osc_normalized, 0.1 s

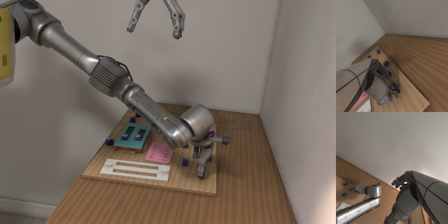R 630 3 1322, 0 0 -100, 100 0 0, 104, tips 9 -10 133, 25 112 135, 7 113 135, -11 113 131. L 779 146 884, 0 0 -100, -3 -100 0, 6, tips 16 -34 134, 17 -65 135, 7 -47 70, -11 -45 62. Base. Camera 901 -885 1431, -22 92 -33, 96 27 9

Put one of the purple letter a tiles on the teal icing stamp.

[0.000, 0.003, 0.000, 0.000, 0.000, 0.000, -1.00, 0.000, 0.000, 0.000, 0.000, 0.000, 0.000, 0.000, 0.000, 0.000, 0.000, 0.000, 0.000, -0.028, 0.014, 0.070, -0.002, 0.002, -0.022, 1.00, 0.000, 0.000, 0.000, 0.000, 0.000, 0.000, 0.000, 0.000, 0.000, 0.000, 0.000, 0.000, 0.000, 0.000, 0.000]
